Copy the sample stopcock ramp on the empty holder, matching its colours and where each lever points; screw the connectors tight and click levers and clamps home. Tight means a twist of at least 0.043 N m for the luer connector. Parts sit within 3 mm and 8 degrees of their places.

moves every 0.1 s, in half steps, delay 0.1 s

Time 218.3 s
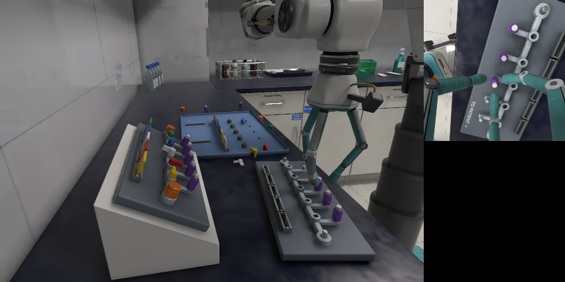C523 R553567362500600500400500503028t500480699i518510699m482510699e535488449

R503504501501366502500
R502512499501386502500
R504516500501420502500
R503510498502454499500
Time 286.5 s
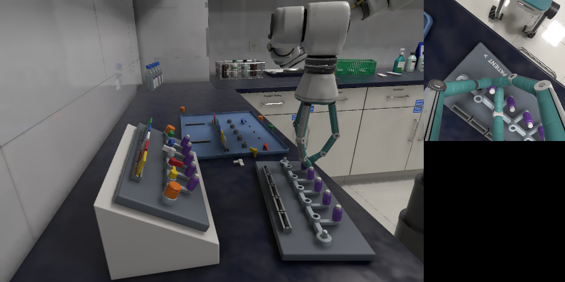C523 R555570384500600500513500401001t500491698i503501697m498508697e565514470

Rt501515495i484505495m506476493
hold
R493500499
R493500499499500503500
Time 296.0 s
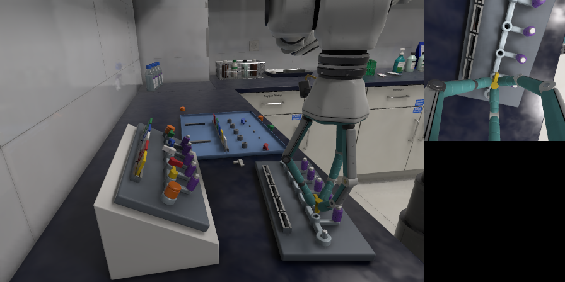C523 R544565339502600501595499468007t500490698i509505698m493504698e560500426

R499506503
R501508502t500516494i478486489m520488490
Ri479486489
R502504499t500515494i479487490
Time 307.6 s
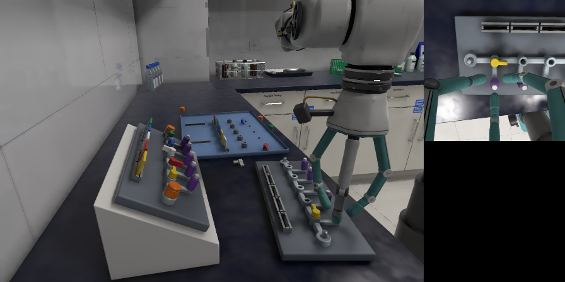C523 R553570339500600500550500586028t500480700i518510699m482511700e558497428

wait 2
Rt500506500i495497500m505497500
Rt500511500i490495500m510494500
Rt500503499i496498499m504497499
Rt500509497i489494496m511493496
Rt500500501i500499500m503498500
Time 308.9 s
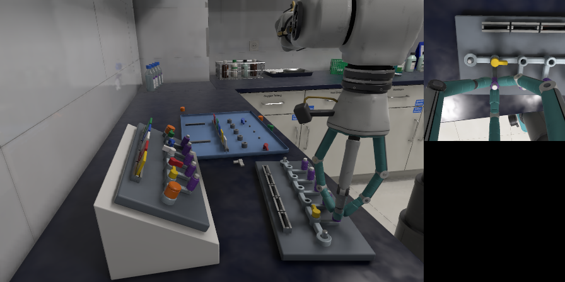C523 R553570339500600500550500586009t500489698i510506699m491505699e558497428

Rt500510496i485492494
Rt500511496i485491494m514491494
hold
Ri484491493m515491493
Rt500511496
Rt500512496i483490493m516490493
R502498499500510500500
R502498499500528500500t500513495i483490492
R502498499500554500500i482490492m517490492
R503498498500584500500m517489492
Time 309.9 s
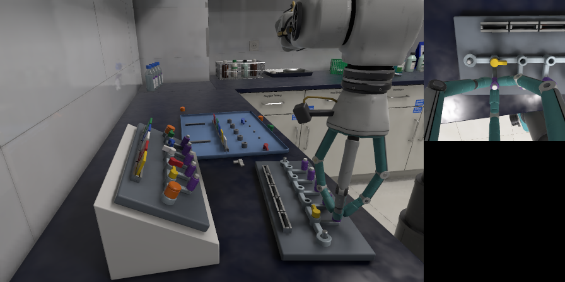C523 R553570339500600500557500582008t500489698i510505699m491506698e558497428

R503498498500598500500i481490492
R503498498500598500500t500513495i479491491m517488492
R503498501500592500500i478494492m515486493
R503498501500586500500i476496492m512485493
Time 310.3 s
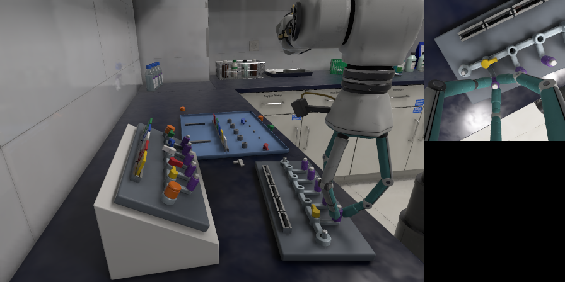C523 R553570338500600500588500547009t500490698i513502699m495508698e559500427

R503498501500584500500
R502498499501582502500t500512496i476499492m508483494
R502498499501568502500t500513495i475500491m509480492
R503498498501544502500t501511496i479503493m507479493
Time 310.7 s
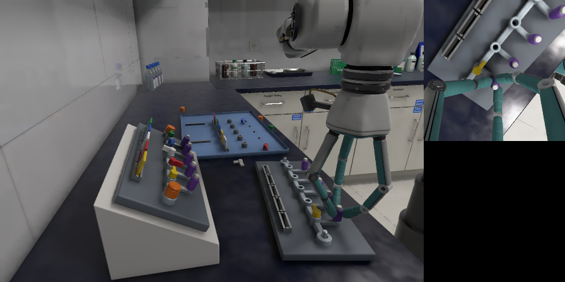C523 R553570339500600500600500504008t500490698i511500698m495510698e560502427

Rt501513495i477504492m509477492
R503498498t501513495i476505493m510475492
Rt501513495i477506493m510474491
hold
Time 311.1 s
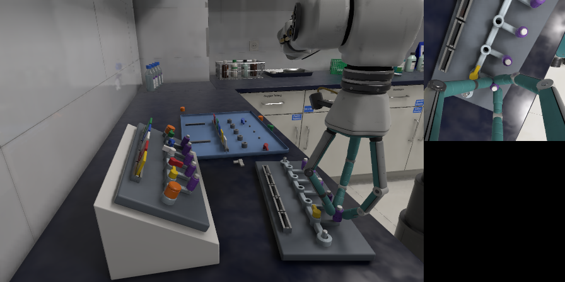C523 R553570339500600501599500490007t500490698i509500698m494510698e561502427

hold
R503498496500470500500t500507498i490500497m507490497e501502502
R503498496500444500500t500501500i500500501m501500500
R503498496500442500500t500499500i501501500m499500500
Rt500499500i501501500m498500500
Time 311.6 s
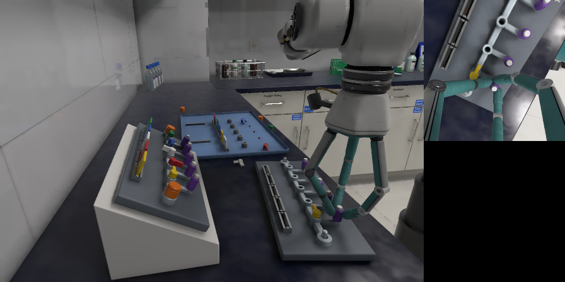C523 R553570339500600501600500505010t500489699i511500699m494511699e560502427

Rt500498500i501501499m498500500
Rt500498500i501502500m497501500
Rt500493500i506507500m493501500
Ri507510501m492500501
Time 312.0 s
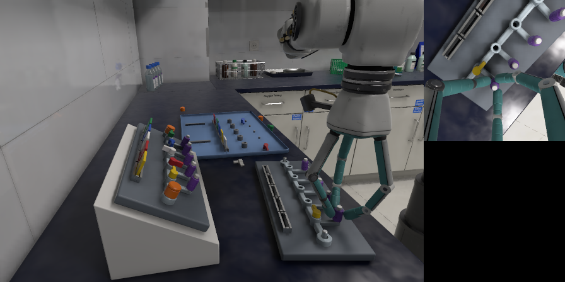C523 R553570339500600501599500517015t500486699i513501698m491512699e560501427

Rt500495501i505507501m493499501
Ri501503501
R503494501500498500500
R504476507500494500500t500499500
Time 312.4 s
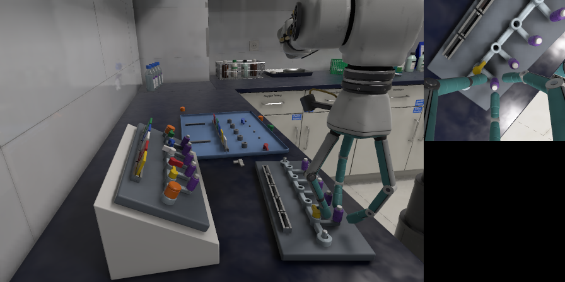C523 R553570339500600501599500517028t500480699i519510699m483511700e560501427

R504456519500486500500
R503448551500466500500
R505450587500442500500
R504468622500418500500
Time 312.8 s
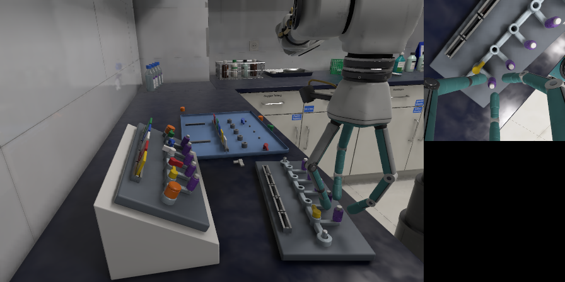C523 R553565343499600500596500527028t500479699i518510699m483511700e557499434

R505486641502404499500
R506510638502406499500
R506524622502416499500
R506540586502440499500
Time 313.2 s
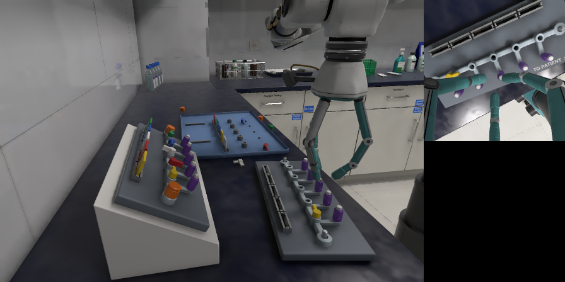C523 R553563363499600500573501568028t500479699i518510699m483511700e554497455

R506546552502462499500
R505536525
R503522510502492499500
hold
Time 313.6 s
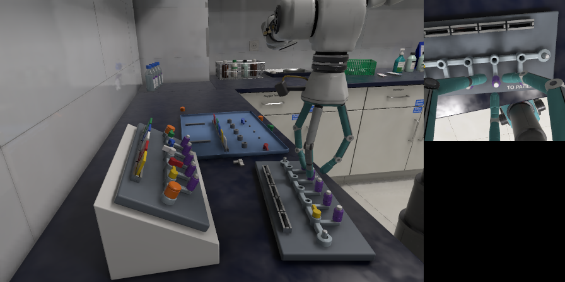C523 R554569372499600500557500582028t500479699i518510699m483511700e555498461

hold
hold
hold
Rt500505500i495498500m505497500
R503498496t500511500i490495500m510494500
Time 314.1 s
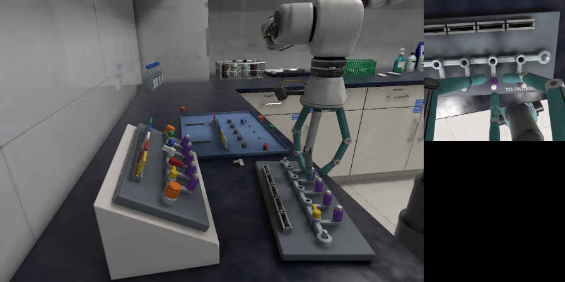C523 R554570373500600500556500583028t500479699i518510699m483511700e555498461

Rt500503500i498499500m501499500
Rt500505498i493496497m507495497
Rt500511496i486492494m514492494
Rt500517495i479488492m521488492
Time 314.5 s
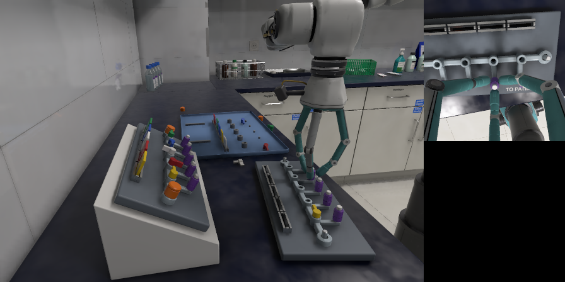C523 R554570372500600500556500583011t500488698i511506698m490506698e555498461

Rt500513496i482490493m516491493
Rm517491493
Ri482489493m517490493
Rm518490493
R502498499i481489492
Rt500513495m519490492
Ri480489491
hold
Rt500514495i479488491m520490491
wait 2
R502500499500518500500
R502500499500540500500
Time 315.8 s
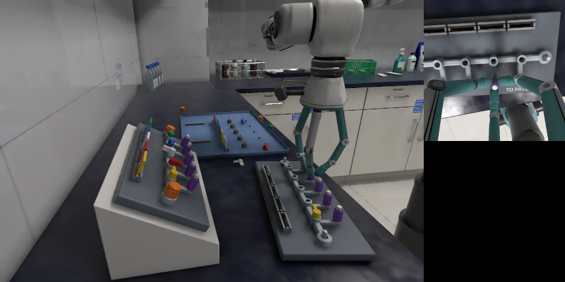C523 R554570372500600500556500583008t500490698i510506699m491505699e555499461

R502500499500572500500
R502498499500594500500
R502498499500600500500t500513495i478490490m519488491
R502498499500594500500i477491490m516487492
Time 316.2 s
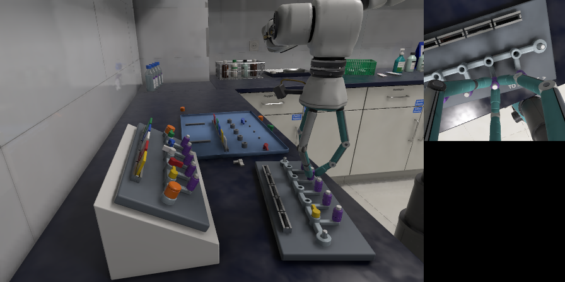C523 R554570372500600500582500557008t500490698i512504699m494507698e557501461

R503500501501588502500i475494490m514486492
R502498499501584502500m513484492
R503498498501582502500t500508498i480501494m506486496
R503498501500578500500t500510497i477501493m507483495
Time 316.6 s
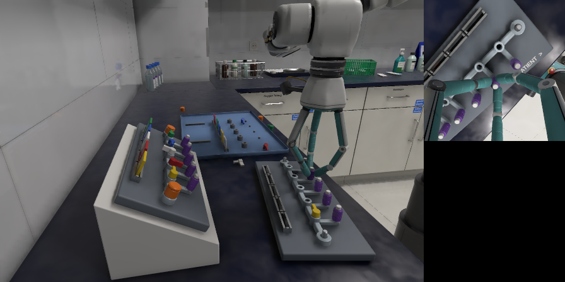C523 R554570372500600501599500513009t500490698i513501699m496509698e558504460

R504498500498558501500t500512496i475501492m509480493
R503498498t500510496i478504493m508480493
Rt501512496i478505493m509478492
Rt501514495i476505492m511475491
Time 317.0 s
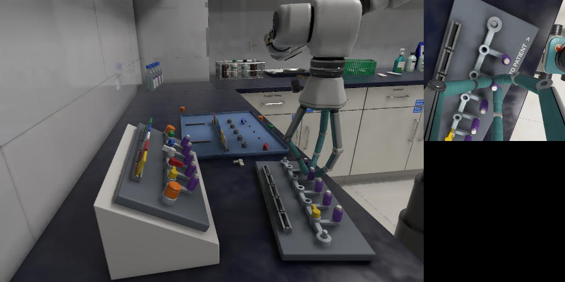C523 R554570373500600500599500483008t500489698i509500698m495510698e559506461

Rt501514495i475505492m510474491
Rt501514495
Rt501514495i476505492
hold
R503498496500494500500t501510496i486498495m512487494
R503498496500472500500t500504499i494501499m503493499
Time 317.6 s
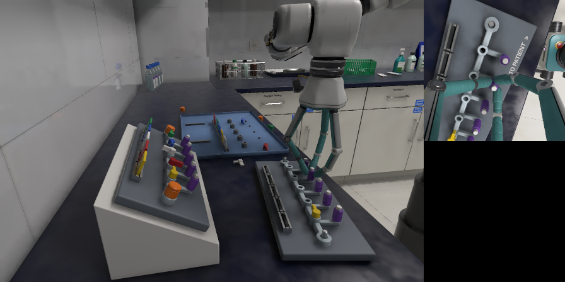C523 R554570373500600500598500483008t500489698i509500698m495510698e559506461

R503498496500450500500t500499500i500501500m499500500
R503498496500452500500t500499500i500502500m498500500
R503498496500466500500t500498500i501502500m498500500
Rt500498500i501502500m498500500
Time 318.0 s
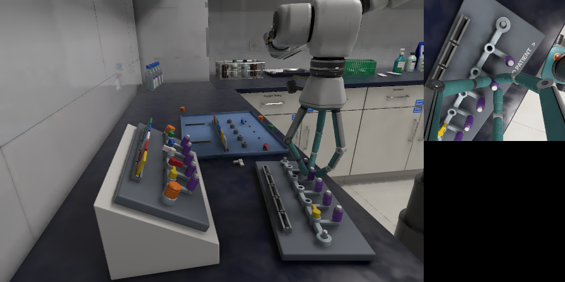C523 R554570372500600500600500504012t500487698i512500699m493511699e558504461

R503498498t500494500i505505500m494502500
Rt500494500i506509500m492501500
Rt500495501i505508501m492500501
Ri502505501
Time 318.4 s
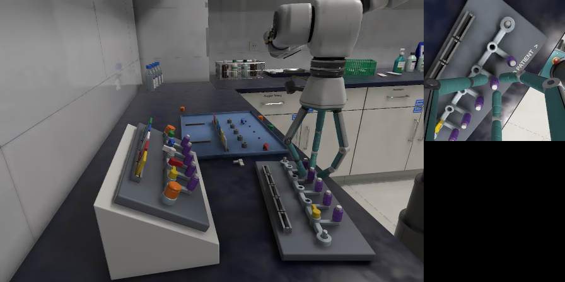C523 R554570372500600500600500507026t500481699i518509699m485511699e558504461

hold
R502494499t500502500i497499500m501498500
R500472504t500505499i493496498m507495498
R497448515500494500500t500501500i498499500m501499500
R488436552500480500500m499500500
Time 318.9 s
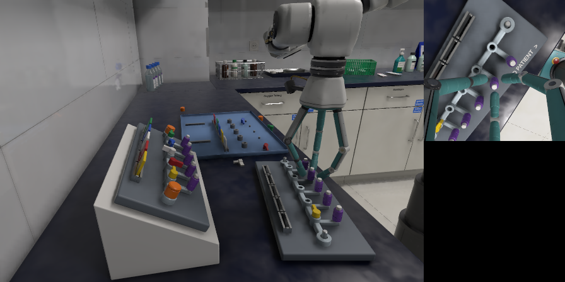C523 R554568373500600500600500507019t500483699i514508699m487508699e557503461

R478440592500464500500
R467456633500450500500
R461470657502442499500
R458482667502438499500
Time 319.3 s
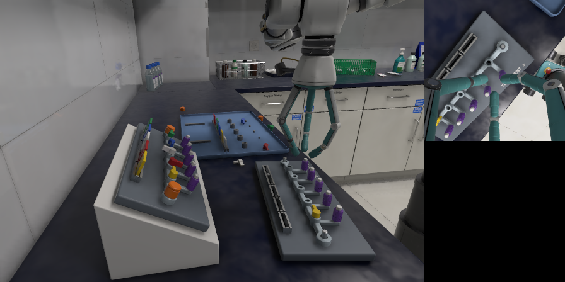C523 R550560387500600500597500526023t500481699i516509699m484509699e558497478

R457490670502438499500
R460500662502440499500
R464512648502444499500
R473530609500458500500
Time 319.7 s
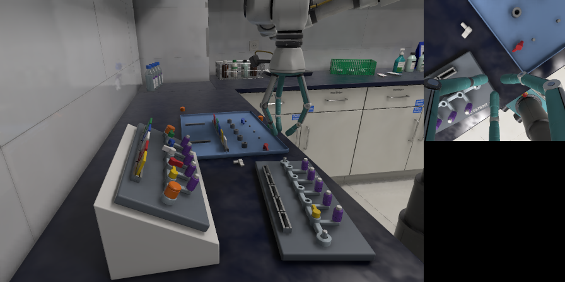C523 R543559413500600500583500555023t500481699i516509699m484509699e565490501

R483540569501472502500
R493536533
hold
hold
